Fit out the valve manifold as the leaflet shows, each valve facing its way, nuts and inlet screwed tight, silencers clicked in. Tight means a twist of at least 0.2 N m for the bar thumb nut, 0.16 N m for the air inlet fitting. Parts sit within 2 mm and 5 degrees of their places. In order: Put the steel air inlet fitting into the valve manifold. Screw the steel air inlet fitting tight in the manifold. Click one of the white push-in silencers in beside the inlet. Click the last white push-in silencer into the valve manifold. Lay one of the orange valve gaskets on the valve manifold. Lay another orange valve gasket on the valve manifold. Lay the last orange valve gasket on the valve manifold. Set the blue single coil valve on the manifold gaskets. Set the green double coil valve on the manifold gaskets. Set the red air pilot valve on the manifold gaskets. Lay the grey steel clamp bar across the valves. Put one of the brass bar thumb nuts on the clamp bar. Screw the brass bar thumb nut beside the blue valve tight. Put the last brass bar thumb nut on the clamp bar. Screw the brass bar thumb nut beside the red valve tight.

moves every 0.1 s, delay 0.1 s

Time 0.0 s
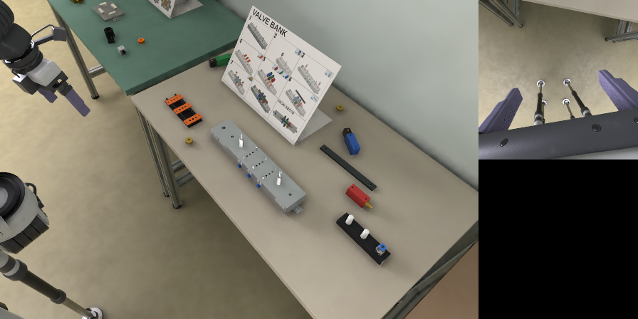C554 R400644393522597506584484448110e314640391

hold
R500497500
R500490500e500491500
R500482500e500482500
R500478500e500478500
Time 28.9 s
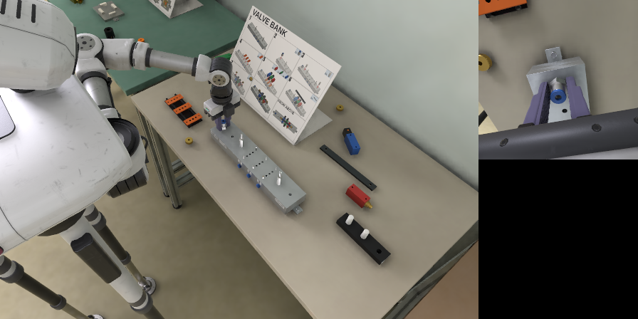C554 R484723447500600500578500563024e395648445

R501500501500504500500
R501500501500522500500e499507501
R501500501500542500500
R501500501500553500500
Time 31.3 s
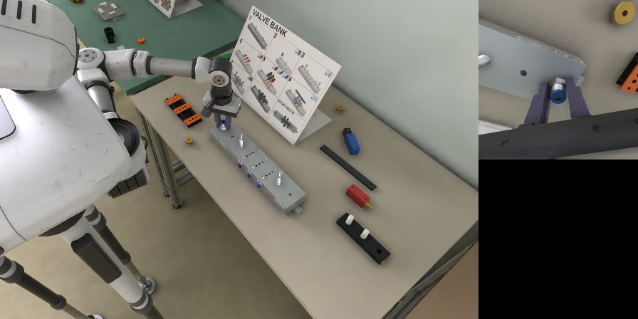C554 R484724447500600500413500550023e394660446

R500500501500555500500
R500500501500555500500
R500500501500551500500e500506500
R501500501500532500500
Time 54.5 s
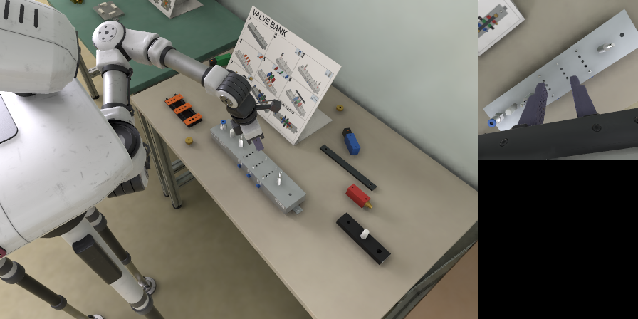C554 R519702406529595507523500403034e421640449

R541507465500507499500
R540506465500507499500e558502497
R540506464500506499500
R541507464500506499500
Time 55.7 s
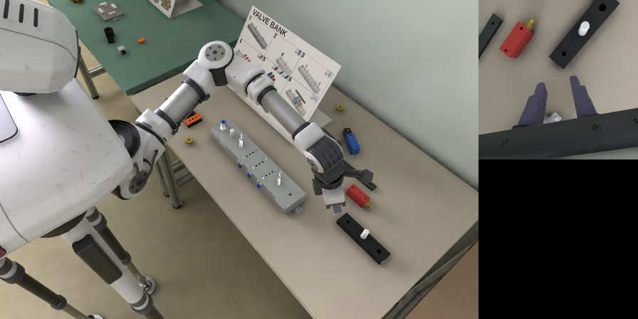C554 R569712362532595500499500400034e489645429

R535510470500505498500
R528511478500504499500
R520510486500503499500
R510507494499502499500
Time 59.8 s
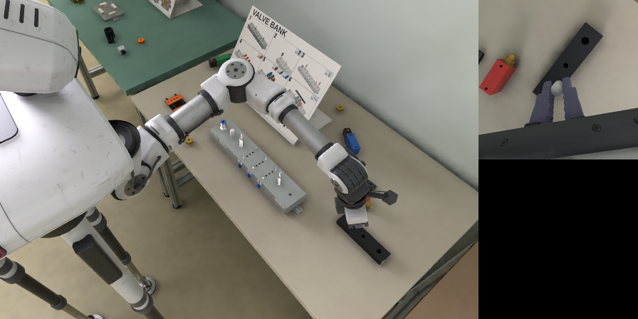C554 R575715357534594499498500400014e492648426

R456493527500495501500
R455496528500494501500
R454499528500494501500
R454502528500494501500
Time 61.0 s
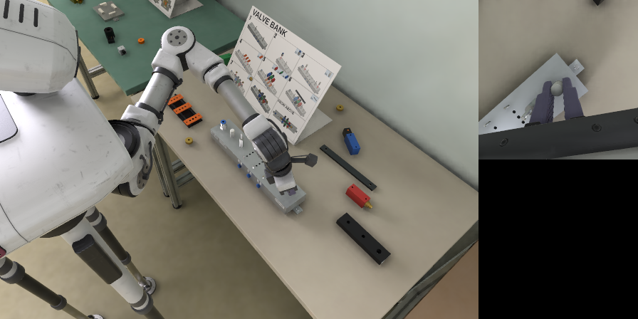C554 R536718382533594505517500401014e459643446

hold
R500501500500500499500
R501503500
R501504500
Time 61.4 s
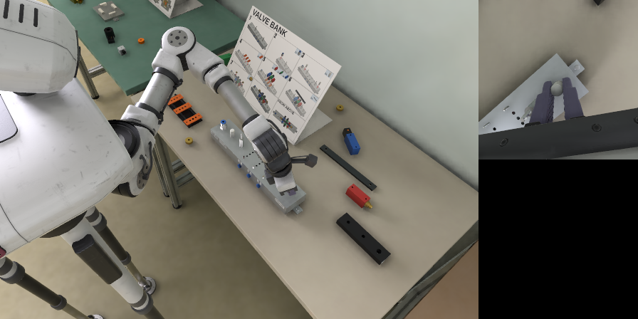C554 R536719382534594505517500401014e459644446

R500504500
R500505500
R500505500
hold
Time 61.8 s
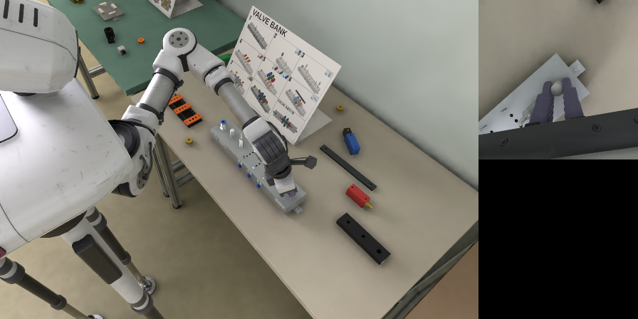C554 R536720382534594505517500401014e459645446

hold
hold
R500502500
R500504500
R500505500
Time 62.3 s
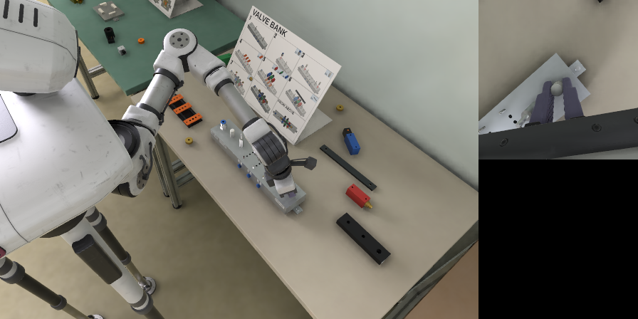C554 R536721382534594505517500401014e459645446

R500505500
R500505500
R500504500
R500504500
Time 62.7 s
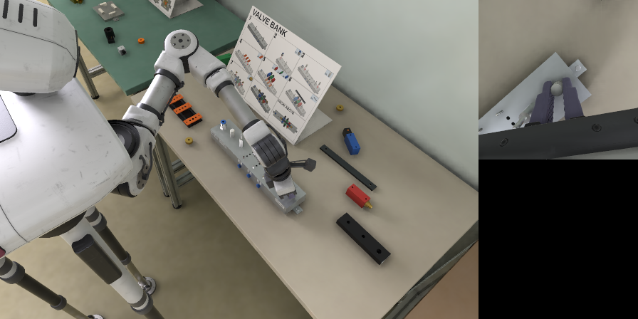C554 R536723382534594506517500401014e460646446

hold
hold
R500501500
R500499500
R500498500
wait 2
R500498500500500500514
hold
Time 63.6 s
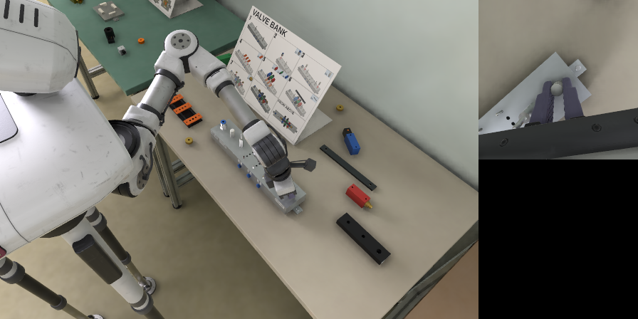C554 R536723382534594506516500401014e460646446

hold
hold
R500500500
hold
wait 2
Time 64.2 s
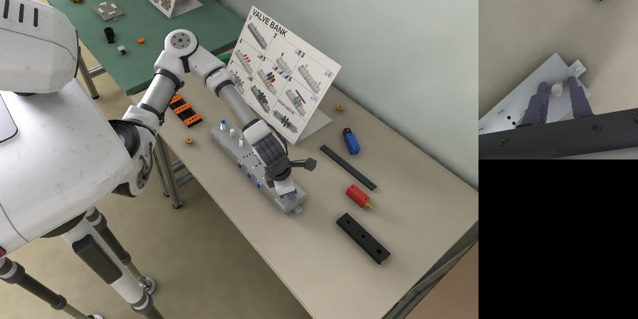C554 R536722382534594506517500401028e460645446

R498496500
R496491499
R495487499
R494485499
R491477499
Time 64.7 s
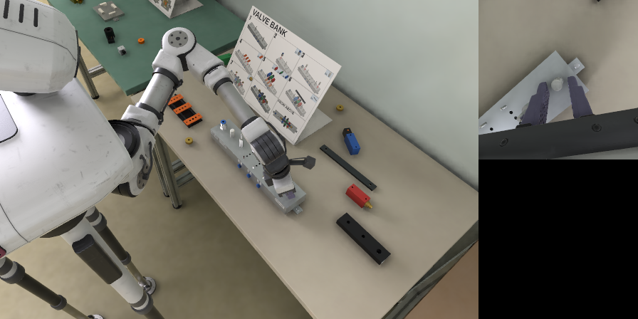C554 R535718381534594506517500401028e457643446

R488470499
R487469501
R486473504e482501505
R486479509500499500500e481513509
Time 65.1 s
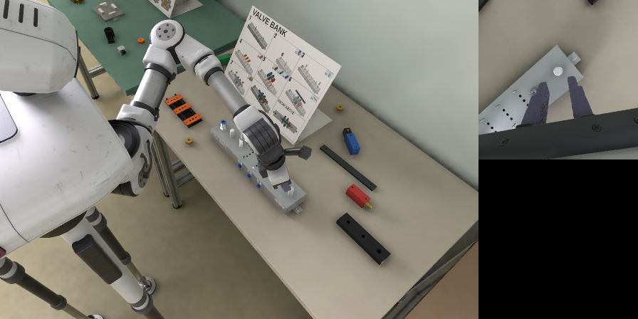C554 R530706382534594506517500401028e450638447

R485485514500498500512e477512509
R482489522500498501500
R478492530500498501500
R474497539499497501500
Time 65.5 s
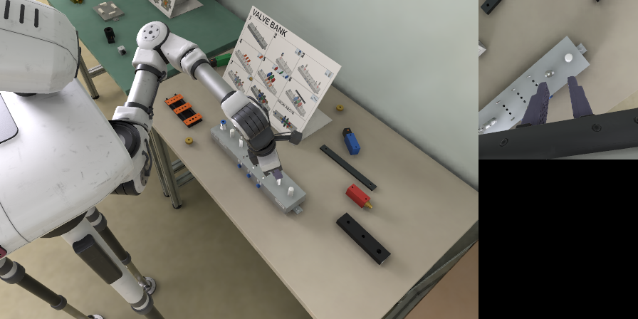C554 R521699391534594507519500402040e436642450

R470501544499496501500
R468503547500495501500
R467505546500495501500
R466507546500494501500
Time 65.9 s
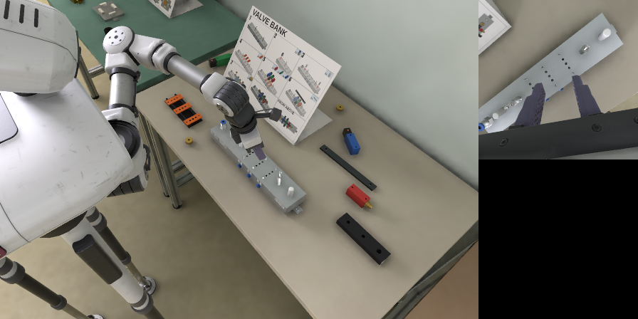C554 R510700408532594508525499403040e410649450

R466509545500494501500
R465510544500494501500
R464510544500494501500
R463511543500493501500
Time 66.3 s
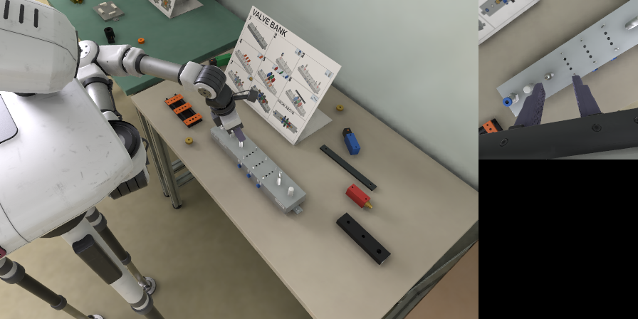C554 R495704427531595510533499406040e387657442

R462512542500493501500
R462513540500493501500
R461514539500492501500
R459516537500491501500
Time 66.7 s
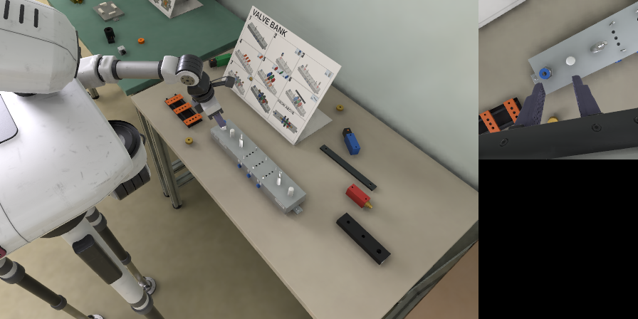C554 R479709444529595512542499409040e370663431

R459518535500491502500
R461518531500490501500
R465518526500490501500
R474516518501492501500
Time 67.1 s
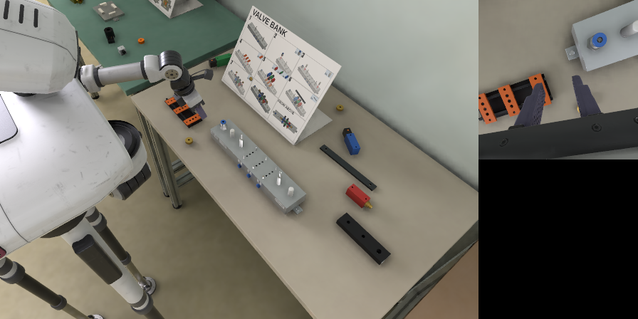C554 R462716458526595515555499416040e360668420

R484513511501494501500
R493509505500496501500
R498504502
R500502500
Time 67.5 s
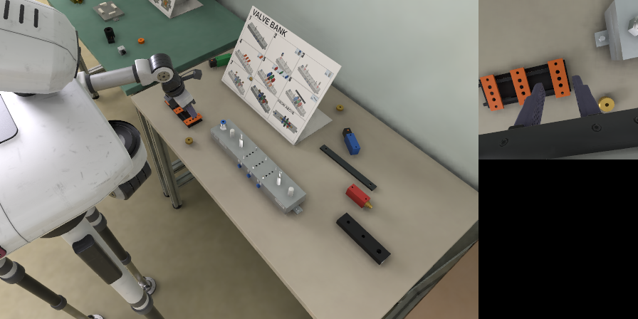C554 R456721462524596518561500421040e358669418

hold
hold
hold
R502507501
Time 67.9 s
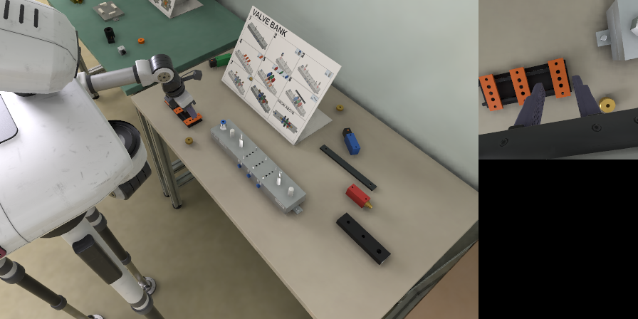C554 R456722462523596518561500421040e358669418

R503514501
R504515502
R503513502
R503511502
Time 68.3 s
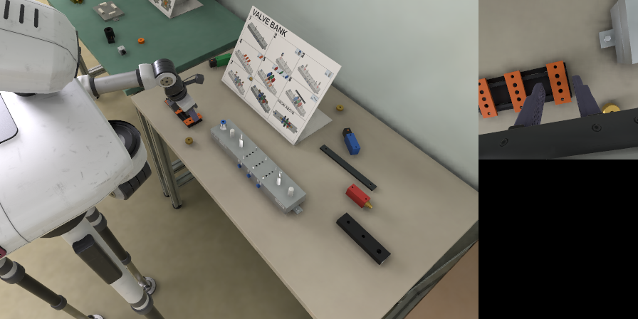C554 R457728463523596518561500421040e359672419

R502510501e501509501
R501506501
hold
hold
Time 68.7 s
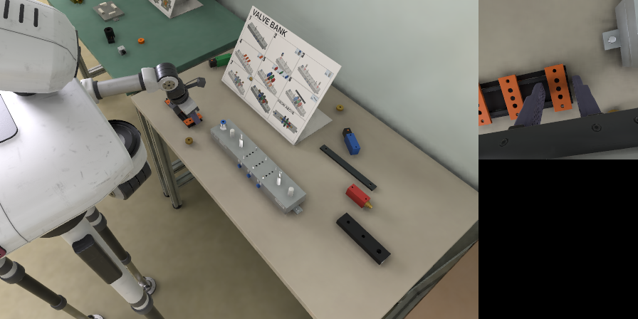C554 R458730463523596518561500421040e360674420

R500500500500500500460
hold
hold
hold
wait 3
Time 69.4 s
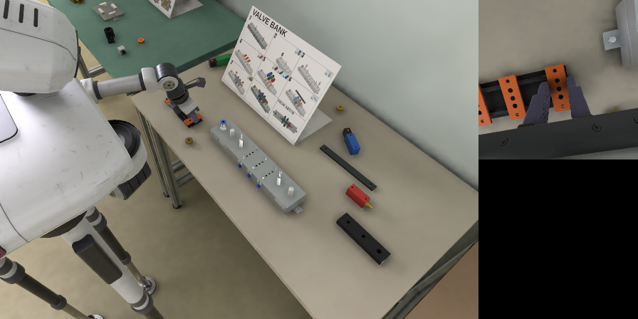C554 R458730463523596518561500421025e360674420

hold
R500496500
R501490500
R506484496
R511481491
R515481488
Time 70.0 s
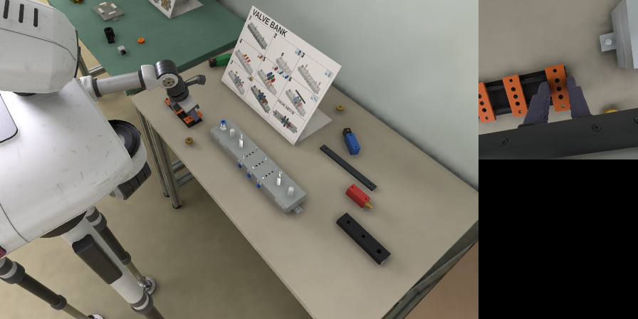C554 R459725462523596518561500421025e361671421

R515483487
R510490492
hold
hold
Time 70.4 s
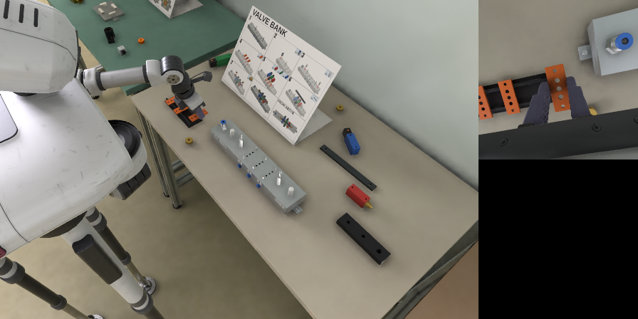C554 R464720458523596518561500421025e363668424

hold
R508492492
R517485484
R526479475
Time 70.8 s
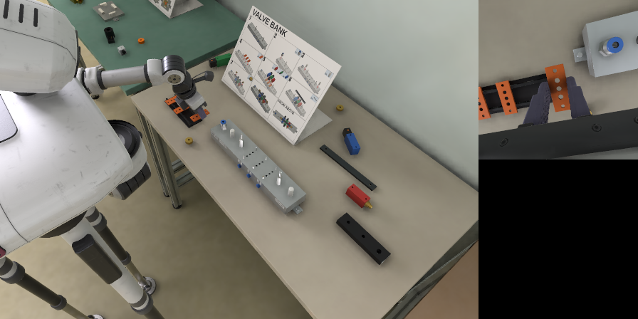C554 R468716455523596518561500421025e365666427

R531477469
R533476465
R533478464
R534480463
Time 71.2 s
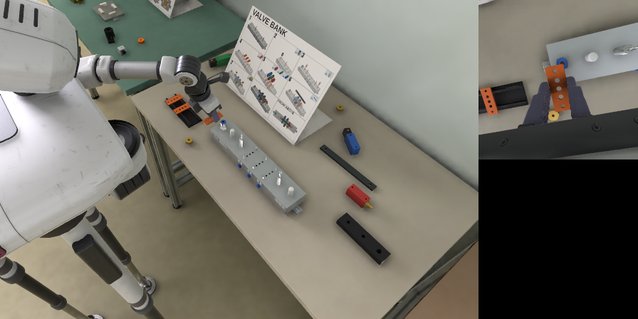C554 R483705439523596518561500421025e377657436

R535483462
R535487461
R536493462e551486521
R534504468
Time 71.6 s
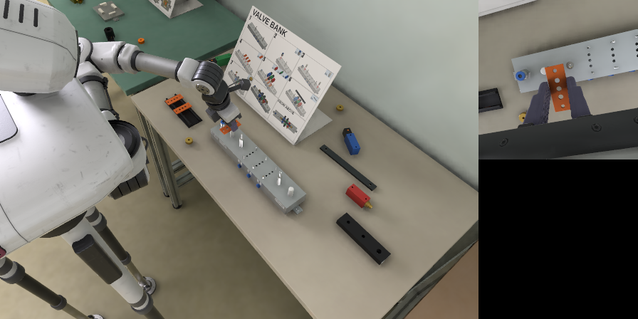C554 R496701425523596518561500421025e398649446

R530515476
R524527488
R518534498
R510532503
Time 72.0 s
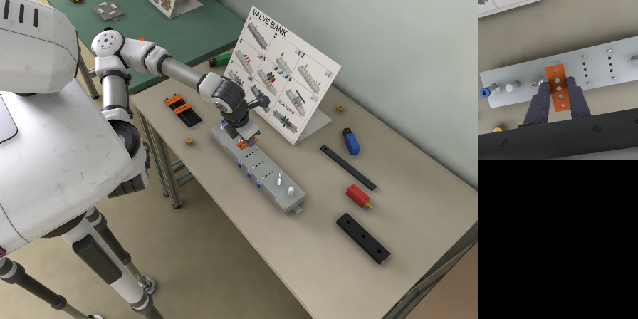C554 R507711419523596518561500421025e413650451

R504525504
R501515503
R500507501
hold
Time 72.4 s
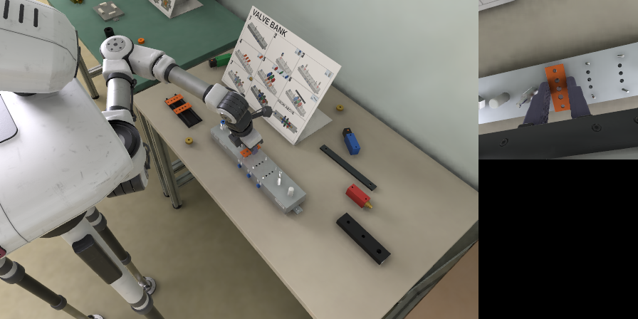C554 R508719420523596518561500421025e414654452

hold
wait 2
R500501500
R499503500499500501500
R499504500
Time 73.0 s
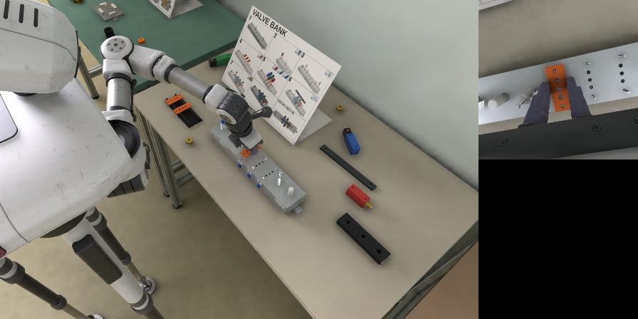C554 R508719420523596517561500421025e414654452

R500504500
R500504500
R500504500
R500503500
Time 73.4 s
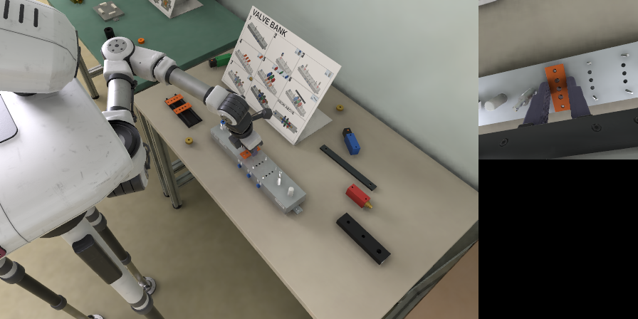C554 R508721420522596517561500421025e415655452

hold
hold
hold
R500502500
R500504500
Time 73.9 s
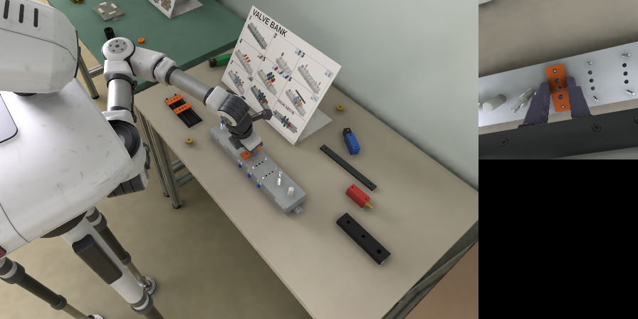C554 R508722420522596517561500421025e415656452

R500505500
R500505500
hold
hold
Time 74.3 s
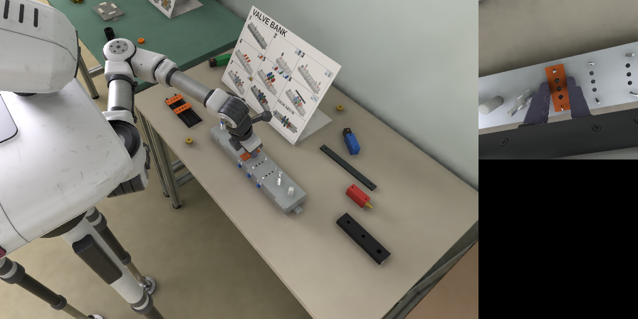C554 R508723420522596517561500421025e415657452

hold
R500500500500500500514
R500500500500500500508
hold
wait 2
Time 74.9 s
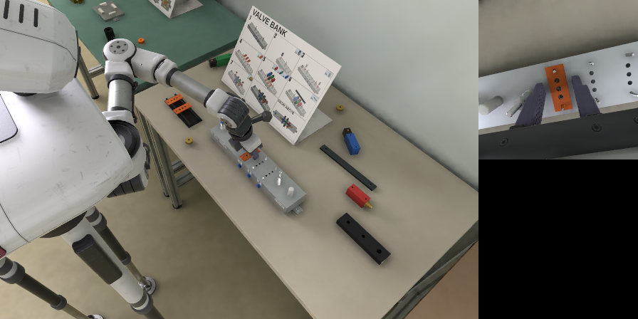C554 R508723420522596517561500421039e415657452

hold
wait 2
R499497499
R498491498
R497479495
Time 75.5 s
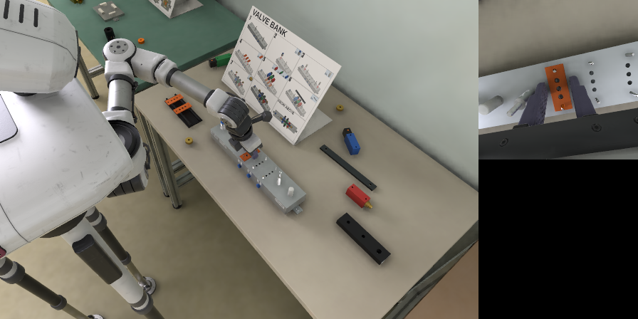C554 R507722419522596517561500421033e414656452

R495468492
R492463494501499500500
R488464500501499499507
R480472512
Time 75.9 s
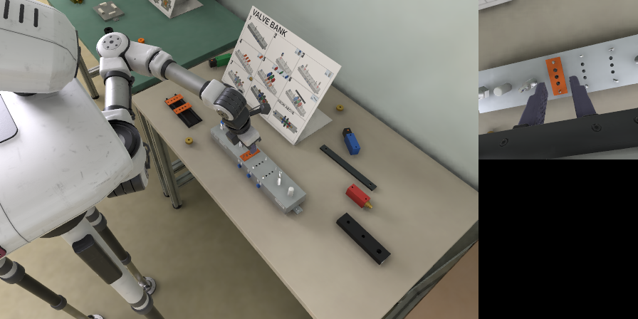C554 R505709417523596518562500421033e411648450

R471482525
R465493535
R463500540
R462505541
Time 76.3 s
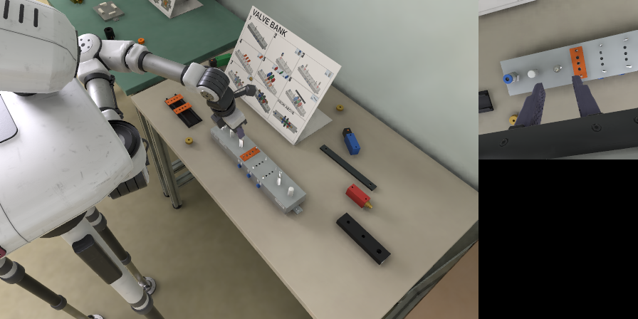C554 R492703428523596518562500421040e389652442

R462508541
R462511541501499500500
R462513541
R462514539
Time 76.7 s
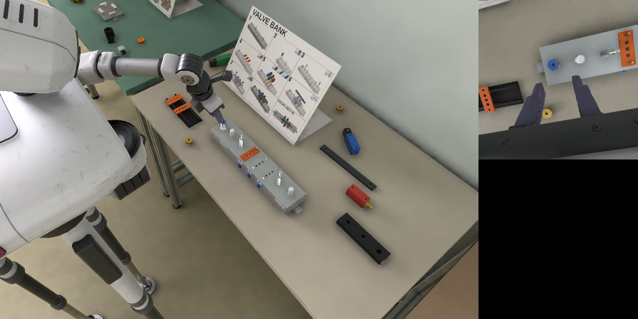C554 R476706446524595518562500422040e370660431

R461514539
R461516538
R461517537e480519478
R463517534
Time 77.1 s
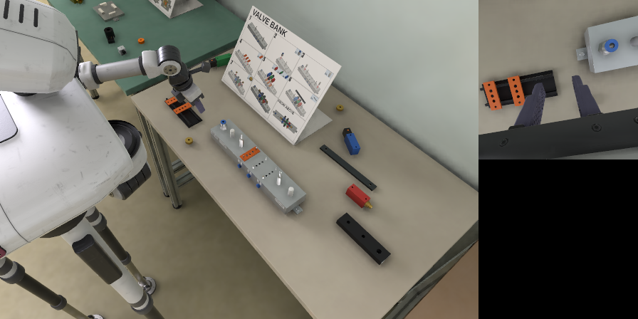C554 R459713462524595518562500422040e360668420

R466517531
R474515524
R482513516
R492509508
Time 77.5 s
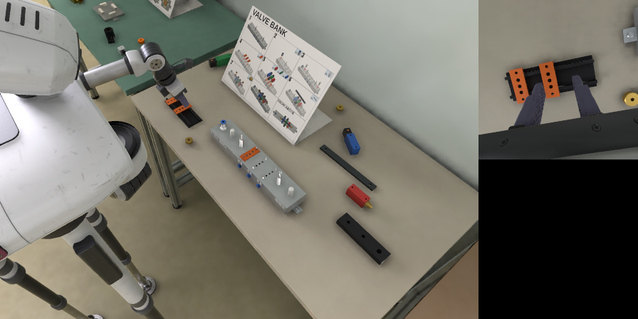C554 R446720474524595518562500422040e356672415

hold
R500501500
R500500500
hold
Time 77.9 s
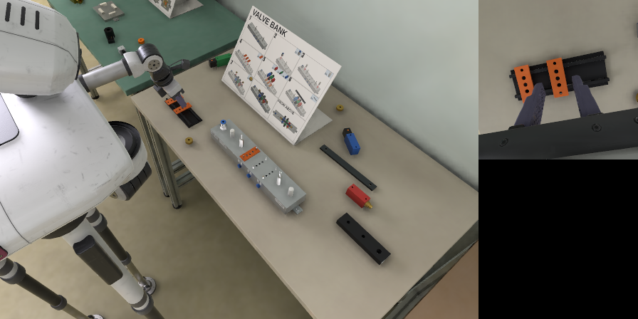C554 R445722475524595519562500422040e356673415

R500500500500500499500
hold
hold
R502508502
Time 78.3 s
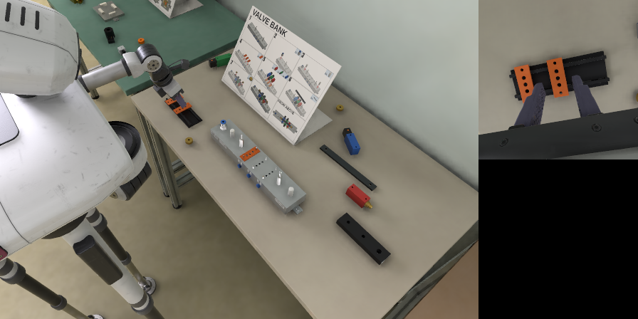C554 R445722475524595519562499422040e355673414

R503515504500501500500
R503516504
R503513503
R503511503
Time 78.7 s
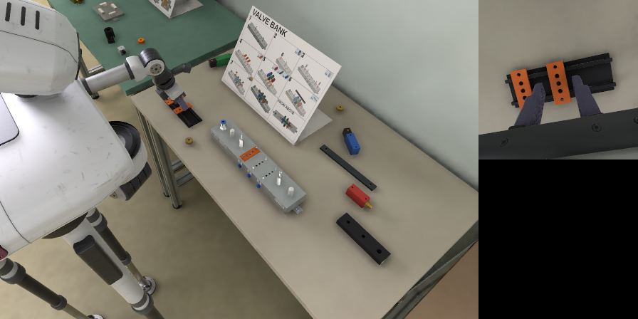C554 R446728477525595518561499421040e357676416

R503510502
R501506501
hold
R500500500
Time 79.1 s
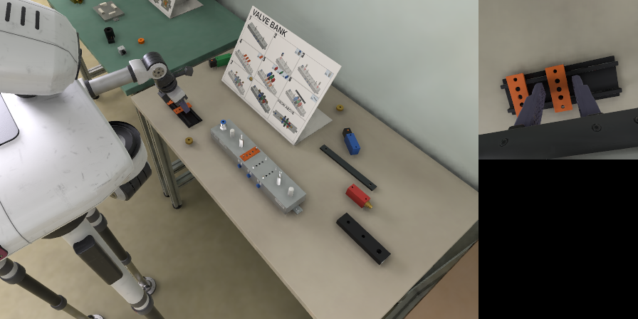C554 R447730477525595518561499421040e357678416

R500500500500500501460
hold
R500500500
hold
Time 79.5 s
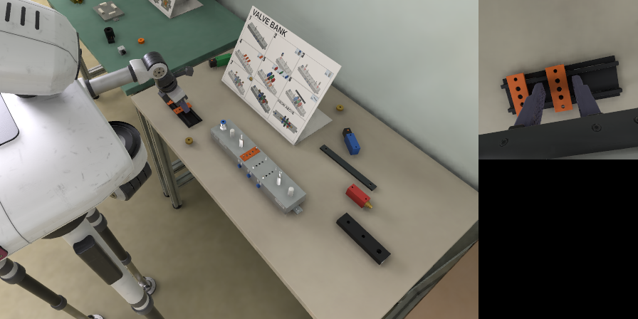C554 R447730477524595518561500421040e357677417

hold
hold
hold
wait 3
R500496500
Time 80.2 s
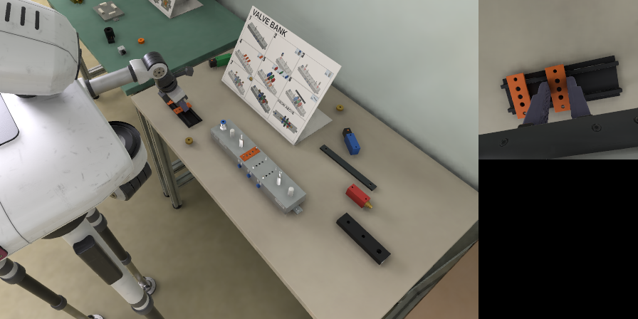C554 R447730477524595518561500421025e357677417

R501490499
R505484497
R509480494
R512480491
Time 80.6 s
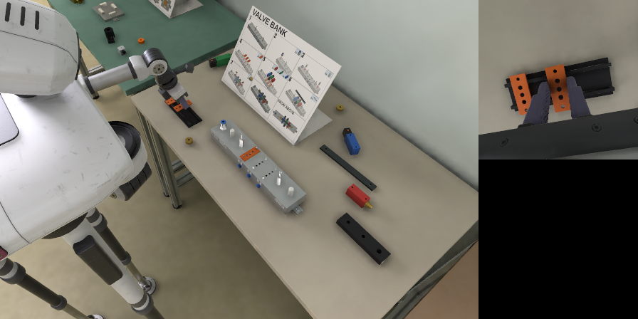C554 R449724476524595519562500421025e358674418

R512484490
R508491493
hold
hold
